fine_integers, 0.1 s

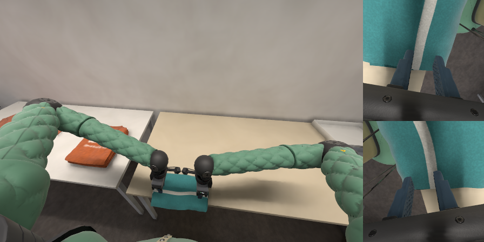R 386 -51 68, -15 -1 -99, 99 1 -15, 30. L 383 149 68, -15 0 -99, -99 0 15, 30. Base. Camera 152 12 745, 74 10 -66, 13 -99 0
38574,-5052,6780,-21336,-21581,1647,3013,38327,14881,6831,21432,-21439,-1640,2954,0,0,0

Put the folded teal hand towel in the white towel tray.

38410,-5034,6848,-21336,-21588,1635,3013,38162,14909,6900,21445,-21459,-1601,2954,-2593,171,17
